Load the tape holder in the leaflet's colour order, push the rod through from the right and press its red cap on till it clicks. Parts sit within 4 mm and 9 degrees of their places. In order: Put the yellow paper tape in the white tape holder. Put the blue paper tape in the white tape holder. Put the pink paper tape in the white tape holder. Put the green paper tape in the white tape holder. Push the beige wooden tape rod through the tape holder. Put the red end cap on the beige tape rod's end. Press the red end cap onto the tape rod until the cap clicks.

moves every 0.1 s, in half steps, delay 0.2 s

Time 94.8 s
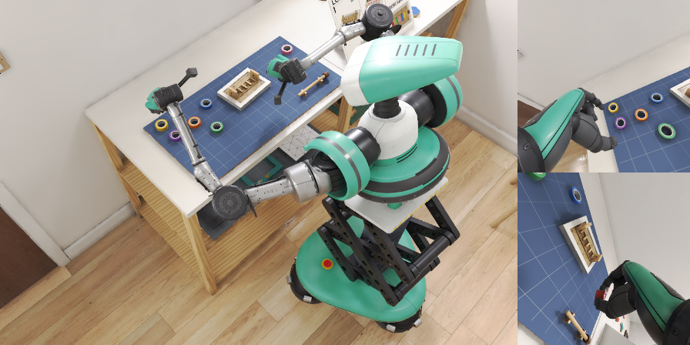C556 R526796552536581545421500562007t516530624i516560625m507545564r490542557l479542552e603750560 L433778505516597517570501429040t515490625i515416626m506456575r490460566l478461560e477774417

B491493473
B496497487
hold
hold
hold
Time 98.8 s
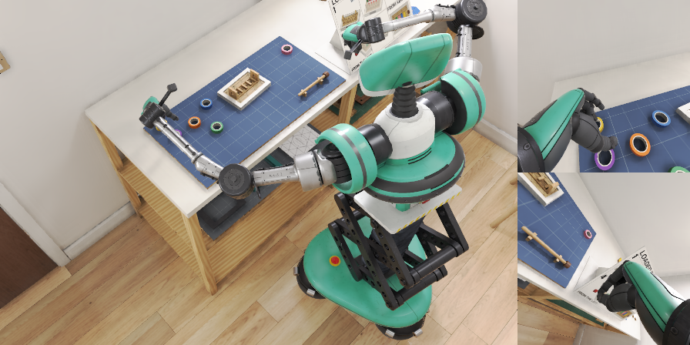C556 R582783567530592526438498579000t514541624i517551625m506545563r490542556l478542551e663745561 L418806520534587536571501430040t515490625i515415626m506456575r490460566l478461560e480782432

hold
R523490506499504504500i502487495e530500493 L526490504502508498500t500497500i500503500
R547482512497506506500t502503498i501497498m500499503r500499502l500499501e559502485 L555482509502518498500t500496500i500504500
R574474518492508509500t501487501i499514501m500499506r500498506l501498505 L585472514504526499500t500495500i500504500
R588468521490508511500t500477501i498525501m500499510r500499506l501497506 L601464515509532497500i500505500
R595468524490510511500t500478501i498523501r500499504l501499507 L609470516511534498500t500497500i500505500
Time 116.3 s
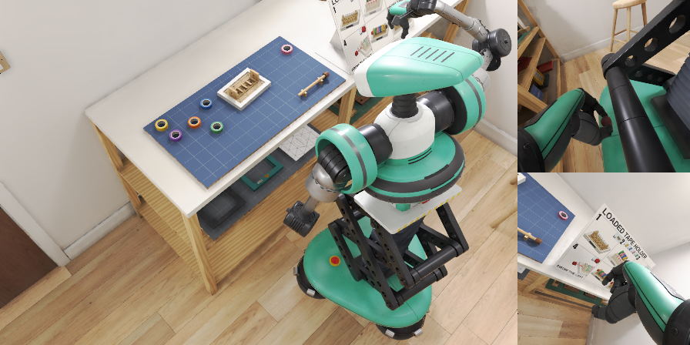C556 R617770576518598511449499586028t515517625i515576625m506544574r490540566l479539559e691771553 L589934489523592469424497436005t515468624i516440625m506456565r490459558l478459553e529839431

hold
hold
L503472503501500499500
L504440507501502496500
L506412511504504493500
L507398516504506490500t500493498i501506498r500499499
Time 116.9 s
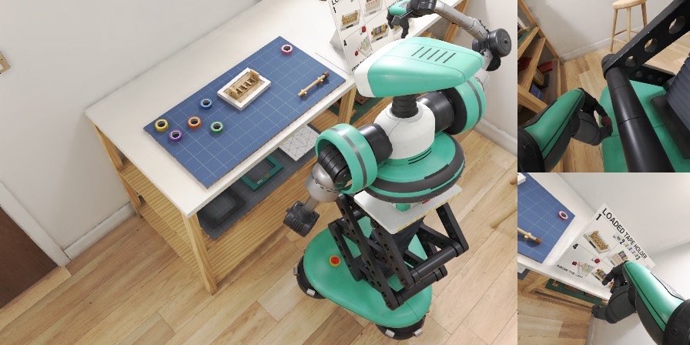C556 R617770576518598511449499586028t515517625i515576625m506544574r490540566l479539559e691771553 L589931489523592469424498436005t515468624i516440625m506456565r490459558l478459553e526838429

L507388516506506489500t500492498i501508498m500499499l500499499
L507384516506504489500t500491497i501509497m500499498r500499498
L510384516504502487500t501489497i501510497l500499499
L513384516503502486500t502488496i502511496r500499499
L517386517504500484500t502487496i502512496r500499499l500500499
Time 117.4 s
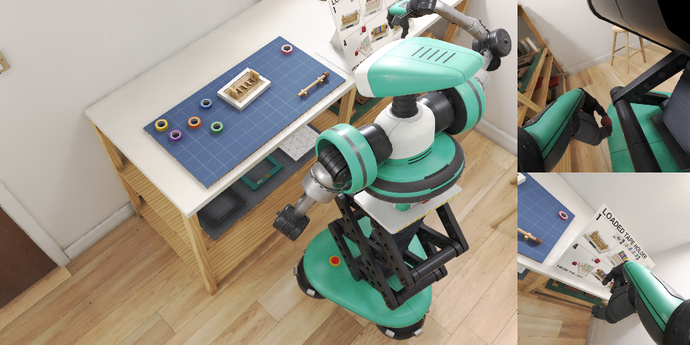C556 R617770576518598511449499586028t515517625i515576625m506544574r490540566l479539559e691771553 L591904493530591473421507439005t515468624i516440625m507455564r490458557l478458552e518834425

L518386519503498483500
L517388520502496482500
L515388521502496482500
L513390521504496482500
L510390524504496482500
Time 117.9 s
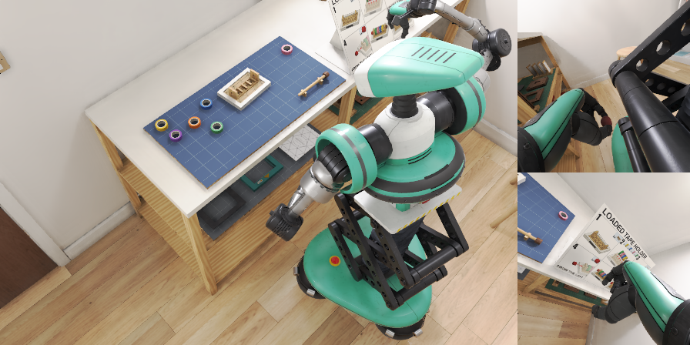C556 R617770576518598511449499586028t515517625i515576625m506544574r490540566l479539559e691771553 L595875497542587476424519438005t515467624i516440625m507455563r490457556l478458551e514831425

L503390525502496482500
L496388527500494483500
L486390528500494486500
L477394528500494486500
L464398529500494486500
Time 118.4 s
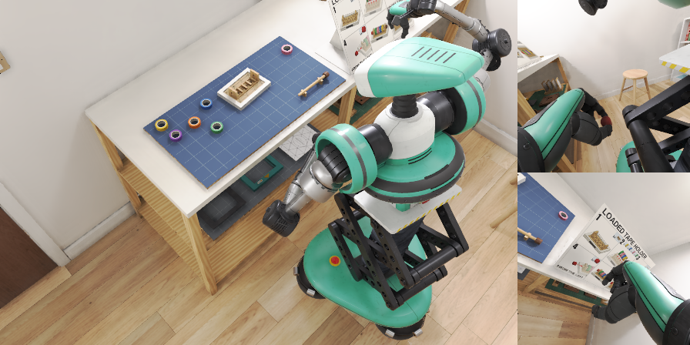C556 R617770576518598511449499586028t515517625i515576625m506544574r490540566l479539559e691771553 L597846504556580480431531435005t515467624i516440625m507455563r490457556l478458551e511830429

L452402531499492487500
L440410534497490489500
L429418533496488490500
L421426533496486493500
L412432531494484494500
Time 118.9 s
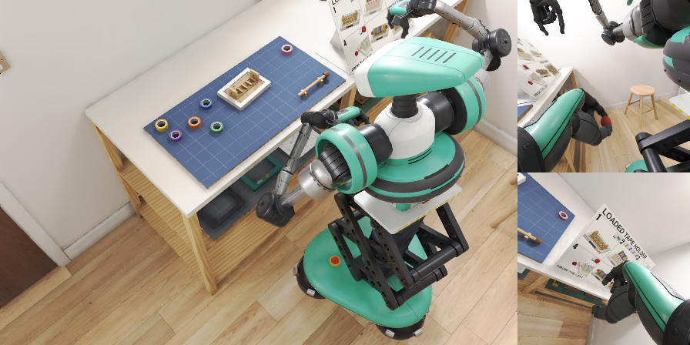C556 R617770576518598511449499586028t515517625i515576625m506544574r490540566l479539559e691771553 L584819513566573484441538429005t515467624i516440625m507455563r490457556l478458551e505826435

L404442528494482497500
L397454529493478499500
L397464535490476504500
L399472540489472508500
L406478547486470514500
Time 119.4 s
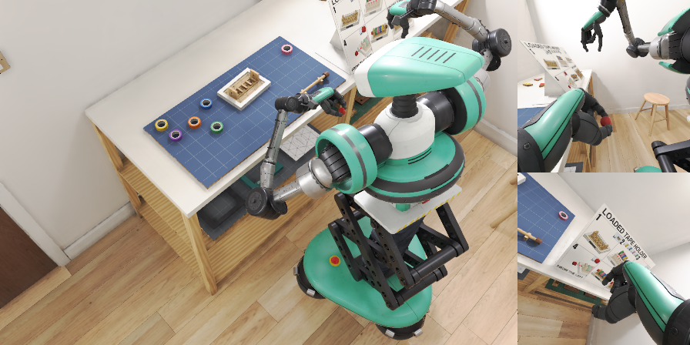C556 R617770576518598511449499586028t515517625i515576625m506544574r490540566l479539559e691771553 L562806521570571491454535419005t515467624i516440625m507455563r490457556l478458551e497819435

L413484552484470515500
L422488555484470518500
L428492555483468520500
L430500555483468520500
L433508555483468520500
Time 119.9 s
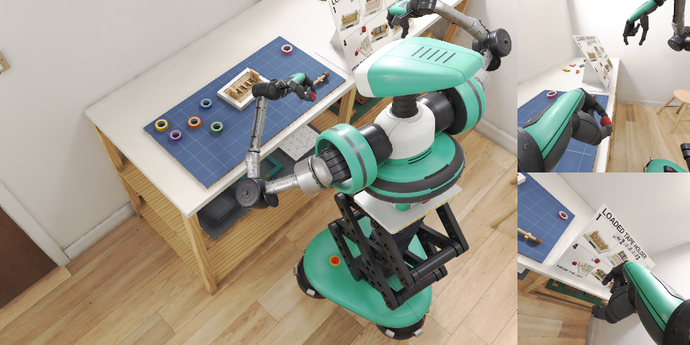C556 R617770576518598512449499586028t515517625i515576625m506544574r490540566l479539559e691770553 L539802535561579498473519406005t515467624i516440625m507455563r490457556l478458551e490809442

L436524552483470520500
L442536546483470520500
L447552541484470518500
L456560535487472518500
L472562522491482514500
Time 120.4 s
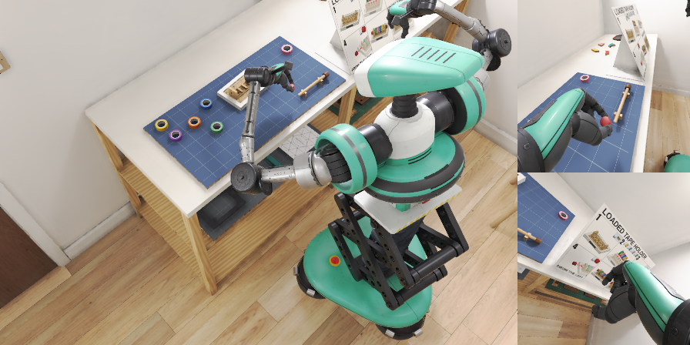C556 R617770576518598512449499586028t515517625i515576625m506544574r490540566l479539559e691770553 L522807549547588500498501400005t515467624i516440625m507455563r490457556l478458551e488804450

L487558510496492507500
L496544501
L499526499
L500512500
hold
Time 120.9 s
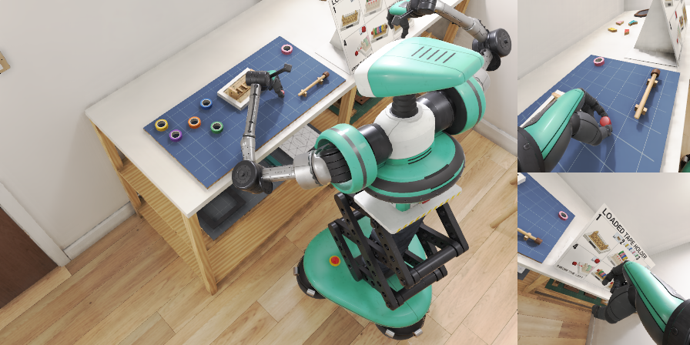C556 R617770576518598511449499586028t515517625i515576625m506544574r490540566l479539559e691770553 L517821553541591500509496400005t515467624i516440625m507455563r490457556l478458551e489806450

hold
hold
Lt501494498i501506498
Lt501500500i500501500
Lt500501500i500499500
Lt500501500i500498500
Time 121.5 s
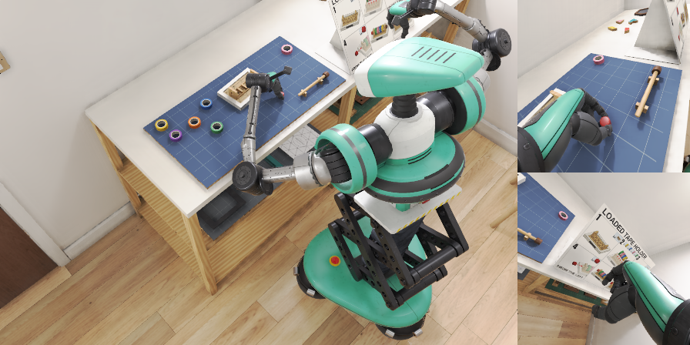C556 R617770576518598511449499586028t515517625i515576625m506544574r490540566l479539559e691770553 L517822553540592500509496400005t515468624i516440625m507455563r490457556l478458551e489807450

Lt500502500i500498500
Lt500503500i500497500
Lt500509500i500491500m500502503r500502504l501502502
Lt499514500i499486500m500501503r500501503l500501503
Lt499517500i499482500m500502507r500502507l501502506
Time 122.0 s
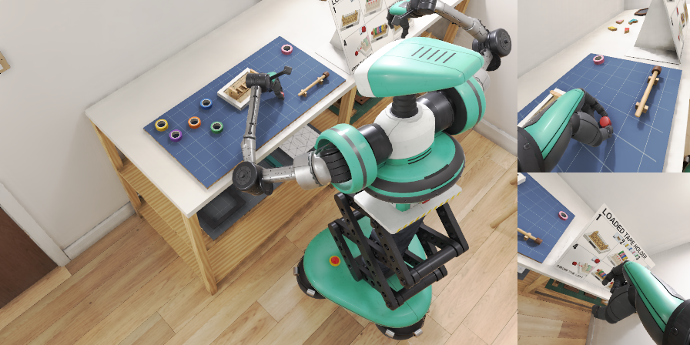C556 R617770576518598511449499586028t515517625i515576625m506544574r490540566l479539559e691770553 L517822553540592500509496400011t516471624i516436625m507455563r490457556l478458551e489807450

Lt500513500i500487500m500500506l500500504
Lm500500506r500500504
Li500497500m500499504r500500502l500500502
Lr500500502
hold
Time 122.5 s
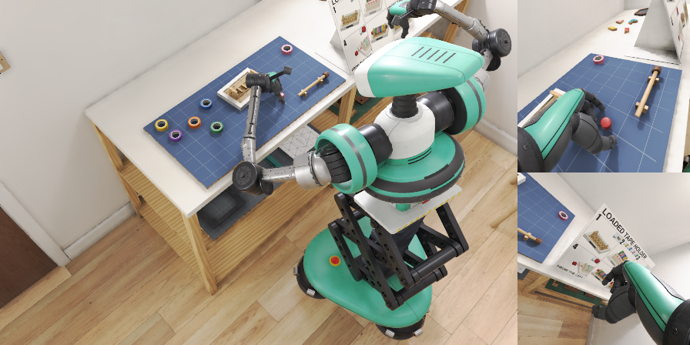C556 R617770576518598511449499586028t515517625i515576625m506544574r490540566l479539559e691770553 L517822553540592500509496400038t515490624i515417625m507457572r490459564l478460557e489807450

L497484497500498500500l501500501
L493458496500496500500r500500501
L472442489503488500500
L439448478504478499500l500501501
L413458468503468497500
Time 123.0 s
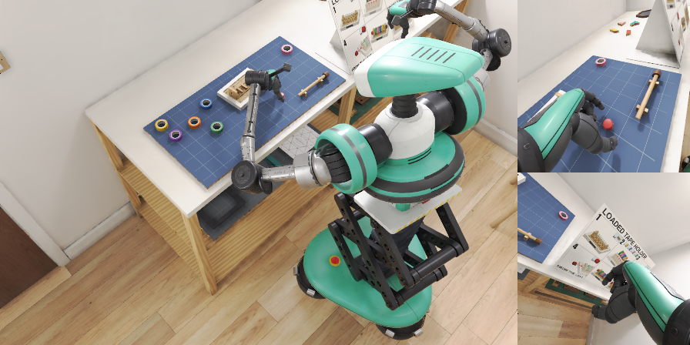C556 R617770577518598511449499586028t515517625i515576625m506544574r490540566l479539559e691770553 L513814552540591504515497401040t515491624i515416625m507456574r490459566l479460559e488804450

L400468464504464496500
L398472463506462497500
L398474460506462497500
L400478461506462497500
L401484460504462496500e495470446
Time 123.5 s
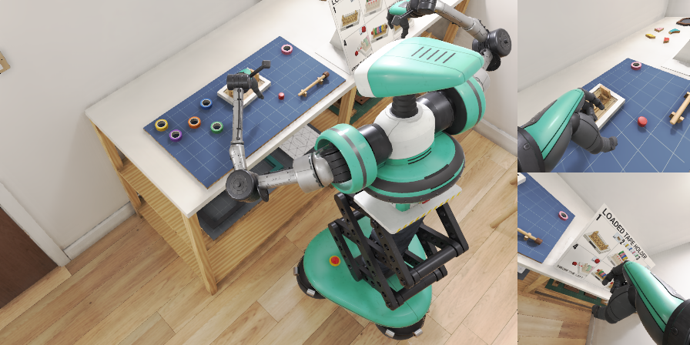C556 R617770576518598511449499586028t515517625i515576625m506544574r490540566l479539559e691771553 L490806545540590519543500410040t515491624i515416625m507456574r490459566l478461560e484798436

L401490463504462496500
L400496464506462497500
L400504464504462499500
L401506463504460499500
L401510463506460497500
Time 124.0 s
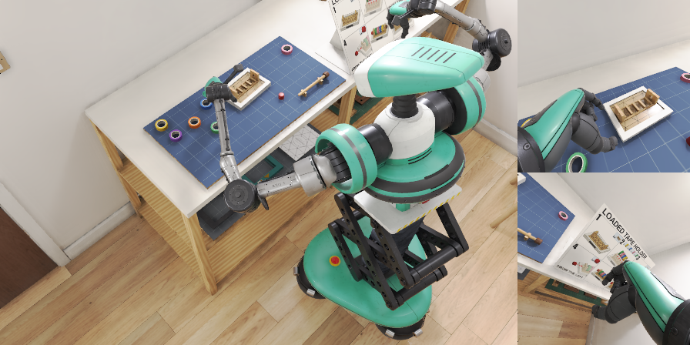C556 R617770576518598511449499586028t515517625i515576625m506544574r490540566l479539559e691770553 L463804537533587535570502429040t515491624i515416625m507456574r490459566l478461560e484792424

L401514460506462497500
L401518460506462497500
L401520463504462499500
L401522465504460499500
L403522467506460497500
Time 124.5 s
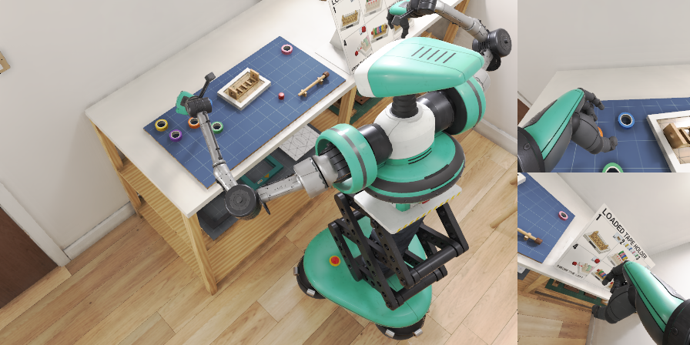C556 R617770576518598511449499586028t515517625i515576625m506544574r490540566l479539559e691770553 L437808528521584549590502457040t515491624i515416625m507456574r490459566l478461560e484790419

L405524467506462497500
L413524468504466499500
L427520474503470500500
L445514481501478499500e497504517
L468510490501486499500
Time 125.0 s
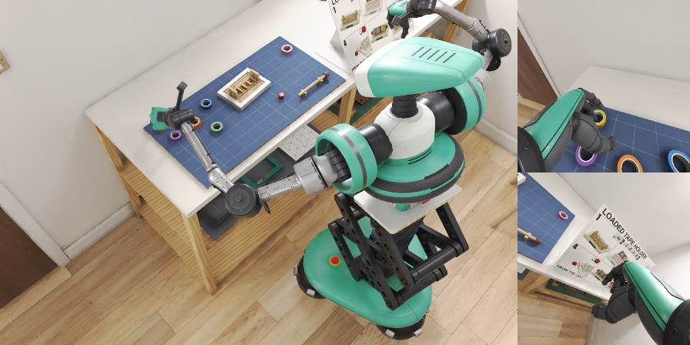C556 R617770576518598512449499586028t515517625i515576625m506544574r490540566l479539559e691770553 L411814520506582557599501489040t515491624i515416625m507456574r490459566l478461560e484793422

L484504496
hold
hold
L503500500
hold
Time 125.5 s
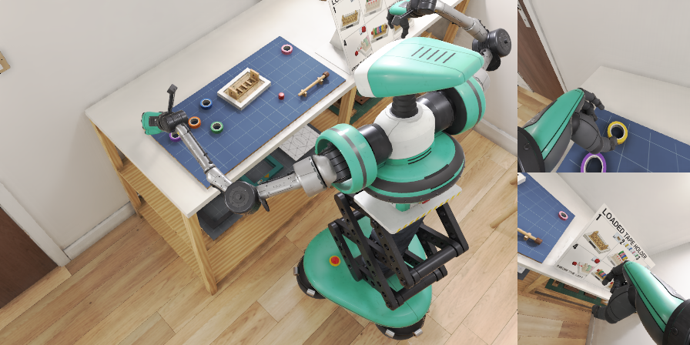C556 R617770576518598511449499586028t515517625i515576625m506544574r490540566l479539559e691771553 L408815519504581558600500493040t515491624i515416625m507456574r490459566l478461560e484793424

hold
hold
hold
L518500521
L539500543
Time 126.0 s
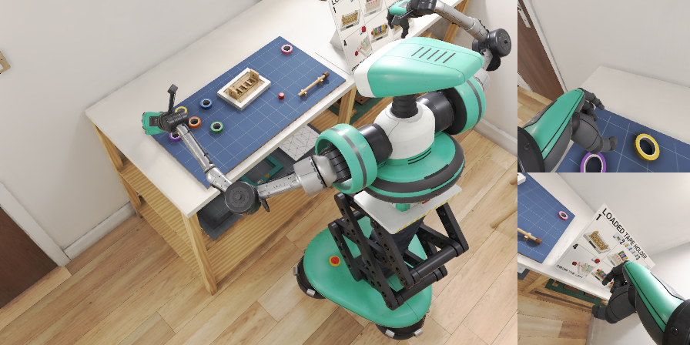C556 R617770576518598511449499586028t515517625i515576625m506544574r490540566l479539559e691771553 L408815519504581558600500493040t515491624i515416625m507456574r490459566l478461560e484793424

R500500500 L559504563
L563504567
L555502556
L537502537
L518500518
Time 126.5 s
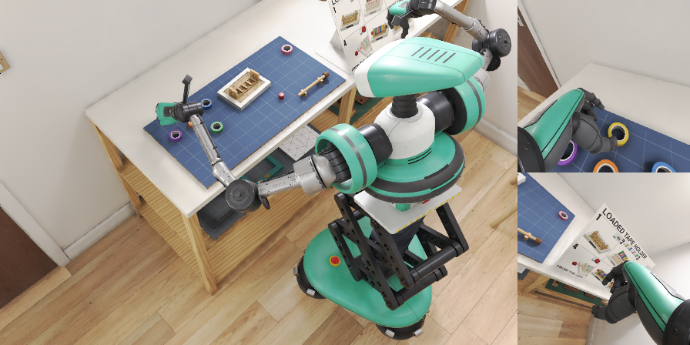C556 R617770576518598511449499586028t515517625i515576625m506544574r490540566l479539559e691771553 L421816533504582558600500493040t515491624i515416625m507456574r490459566l478461560e485798429

L507500507
hold
hold
L503512497501502501500t500497500i500503500
L506524494t500495500i500505500
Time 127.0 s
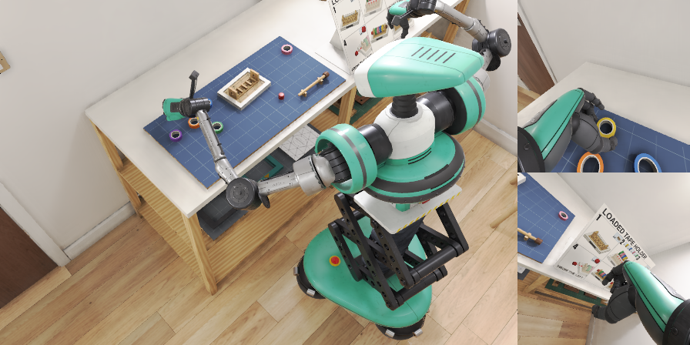C556 R617770576518598511449499586028t515517625i515576625m506544574r490540566l479539559e691771553 L424816535504581558600501493040t515491624i515416625m507456574r490459566l478461560e485799431

L506530494i500505500
L503526497t500496500i500505500
L501518499t500496500i500505500
L500508500i500505500
Lt500497500i500505500
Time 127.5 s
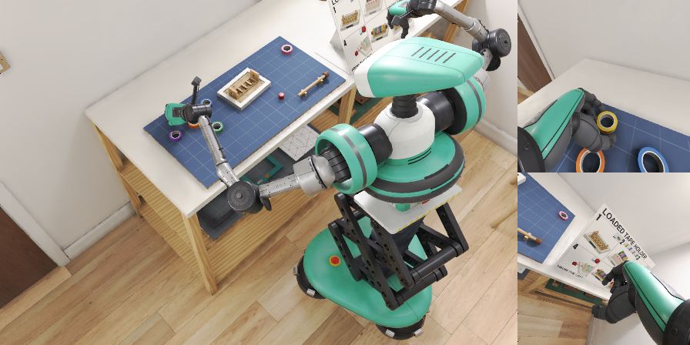C556 R617770576518598511449499586028t515517625i515576625m506544574r490540566l479539559e691771553 L425822534504581558600501492030t515485624i515423625m507456574r490459566l478461560e486800429

Lt500496500i500505500
Li500505500
Lt500498500i501502500
L500498500499500501500t500493499i501507499m500500499r500500498l501500499
L501478499490504504500t500487498i501512497m500500497r500500497l501500497
L504456501479510507500t500486498i501514497
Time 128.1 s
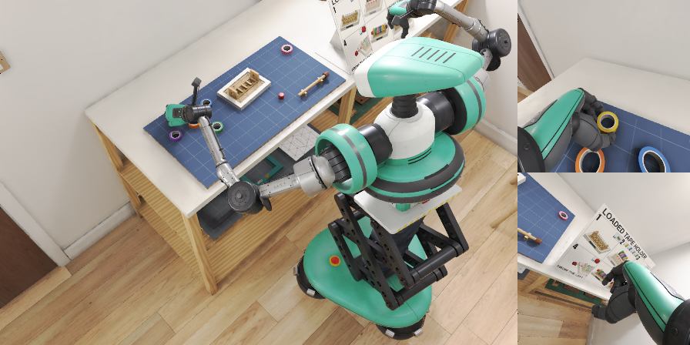C556 R617770576518598511449499586028t515517625i515576625m506544574r490540566l479539559e691771553 L425822534504581558600501492026t515483624i515427626m507456574r490459566l478461560e486800429

L514442509470512513500t501485498i502514497m500500497r500500497l501500497
L525448517466514514500t501489499i501510499m500500497r500500497l501499497
L539458526466514514500t501493499i501506499m500500497
L551468529466514514500m500500497r500500497l500500498
L559478534466514514500t501494499m500500497l500499498
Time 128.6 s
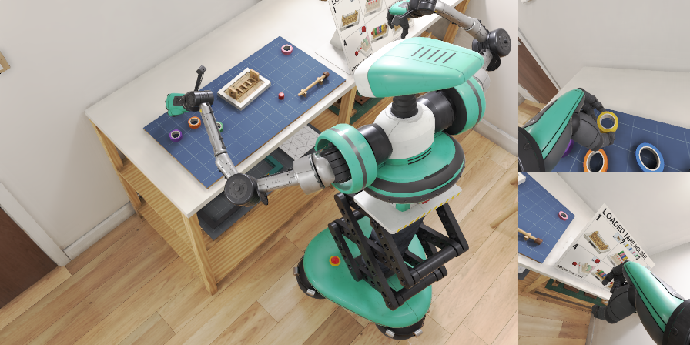C556 R617770576518598512449499586028t515517625i515576625m506544574r490540566l479539559e691771553 L428812536500592539598508482024t515481624i515428626m507456569r490460561l479461555e483796437

L562482534465514513500t500493499i500508499m500500497r500499498e497486554
L563482536466514511500i500507499m500499498l500499499
L563482533466514514500t500492499i500508499r500499499l500499499
L565482534466516514500t500490499i501510498m500499499r499499498
L565484534466516514500t500493499i501507499m500500499
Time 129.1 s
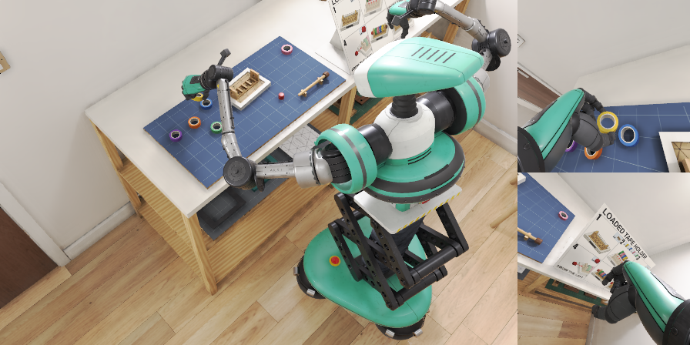C556 R617770576518598511449499586028t515517625i515576625m506544574r490540566l479539559e691771553 L443807543491599511594512467025t515482624i515428625m507456565r490459558l479459553e483793451

L565484534466514511500r500499499
L565484534465514513500
L565484534466514514500m500500501
L565488534466514514500r500500501
L565486534467514513500l500500501
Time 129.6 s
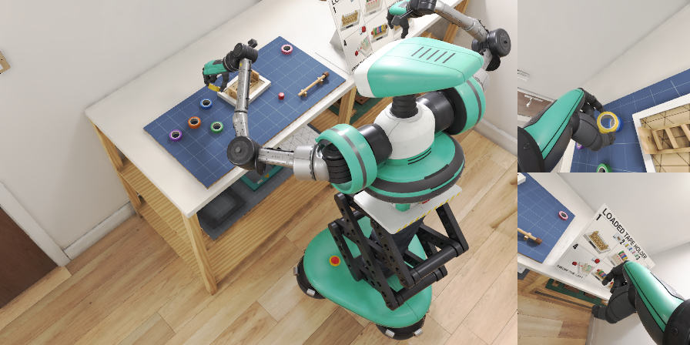C556 R617770576518598512449499586028t515517625i515576625m506544574r490540566l479539559e691771553 L460803550478596483587512451025t515482624i515428626m507455564r490458557l479459552e488789468

L563486530466514514500e528472560
L555496527466514514500e527474552
L545510523466514514500
L527536513469514511500
L511550506472512511500
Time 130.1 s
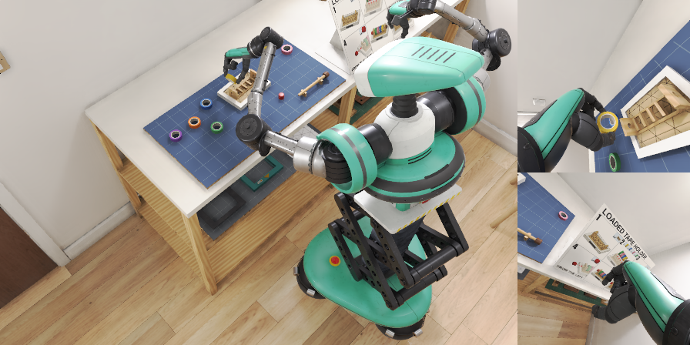C556 R617770576518598512449499586028t515517625i515576625m506544574r490540566l479539559e691771553 L475800557462583460579506439025t515482624i515428626m507455565r490458558l478459553e495784482

L500554500482508507500
L500540500
L501522499
hold
L500500500500500500500
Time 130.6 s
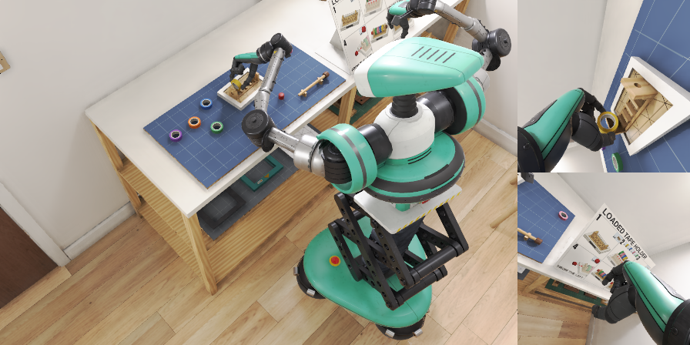C556 R617770576518598511449499586028t515517625i515576625m506544574r490540566l479539559e691771553 L477811558453573450574500432025t515482624i515428626m507455565r490458558l478459553e497788483

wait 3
L499500499
L497504500501498499500
L497506500
L497506500
L497506497
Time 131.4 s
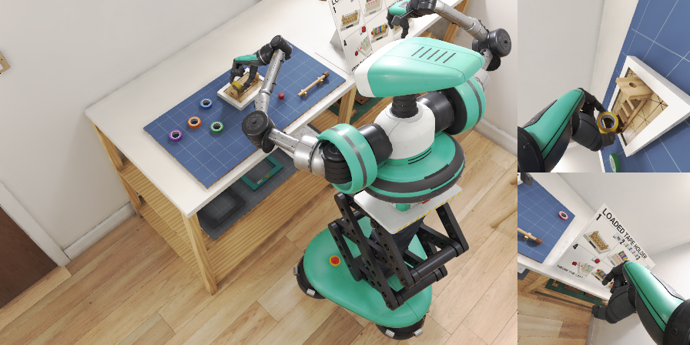C556 R617770576518598511449499586028t515517625i515576625m506544574r490540566l479539559e691771553 L476812558454573450574500433025t515482624i515428626m507455565r490458558l478459553e497788483

L499506496499500501500
L500506497496500504500
L501508501493500507500
L504508504490500510500
L506510506489500508500
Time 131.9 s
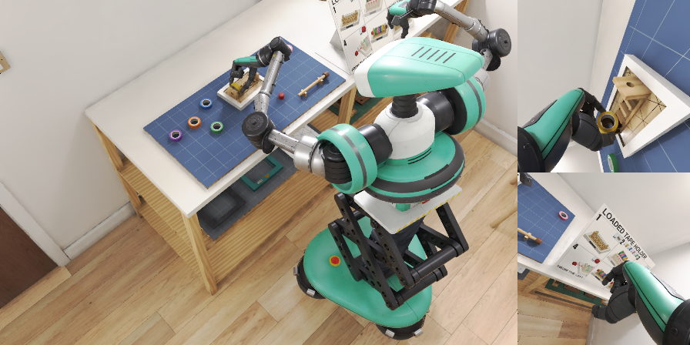C556 R617770576518598511449499586028t515517625i515576625m506544574r490540566l479539559e691771553 L476814557453571448574500433025t515482624i515428626m507455565r490458558l478459553e498789484

L504510504489500508500
L503510503490500510500
L501506501493500507500
hold
hold
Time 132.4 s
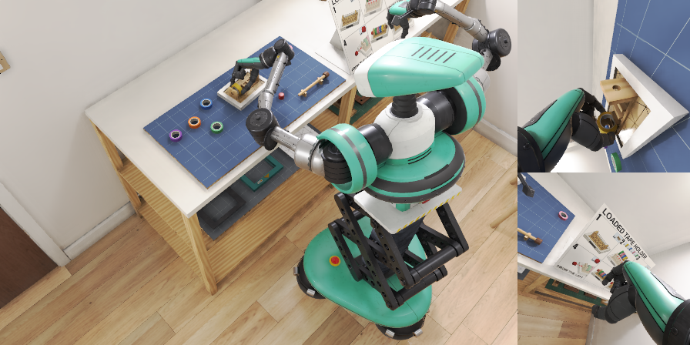C556 R617770576518598511449499586028t515517625i515576625m506544574r490540566l479539559e691771553 L477816558447562442574501433025t515482624i515428626m507455565r490458558l478459553e501789487

hold
Lt500497500i500503500
Lt501500500i500501500
Lt500501500i500499500
Lt500502500i500498500
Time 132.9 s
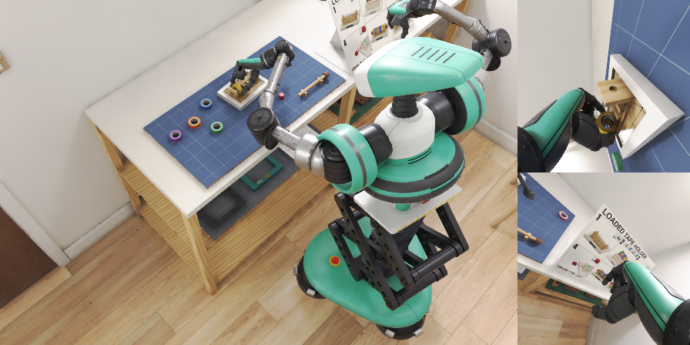C556 R617770576518598511449499586028t515517625i515576625m506544574r490540566l479539559e691771553 L477816558447562442574500433026t515482624i515427626m507455565r490458558l478459553e501789487

Li500498500
Lt500503500i500497500
Lt500508500i501491500m500501503r500501502l500501502
Lt500507500i501491500m500501505r500501505l500502503
Lt500504500m500501507r500500504l500501502
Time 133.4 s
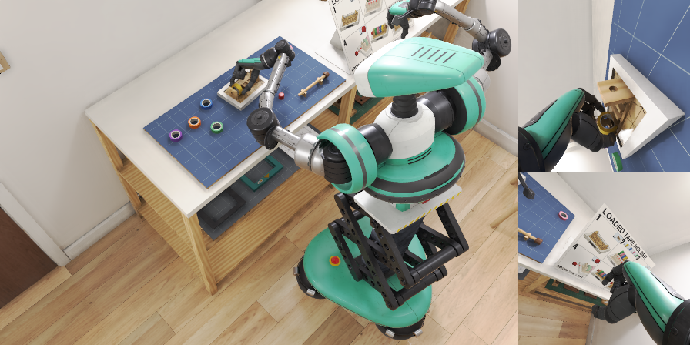C556 R617770576518598511449499586028t515517625i515576625m506544574r490540566l479539559e691771553 L477816558447562442574500433033t515487624i515422626m507456566r490458559l478459553e501789487

Lm500500506r500500503l500500502
L500486500r500500502
L500460500r500500502l500500502
L496442499504500496500r500500502
L489440494513500490500l500500502
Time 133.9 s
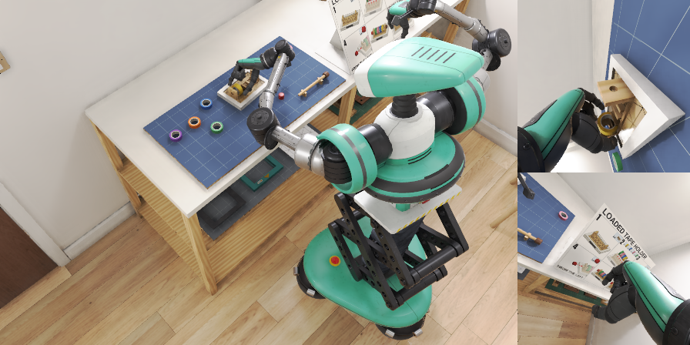C556 R617770576518598511449499586028t515517625i515576625m506544574r490540566l479539559e691771553 L477815558447562442574500433040t515491624i515416626m507456573r490459564l478460556e501787487

L482456490520500483500m500500501r500501501l501500501e473482473
L476480484526500478500r500501501l501501502
L472500483528500475500
L469506483528500475500
L470504484530500476500
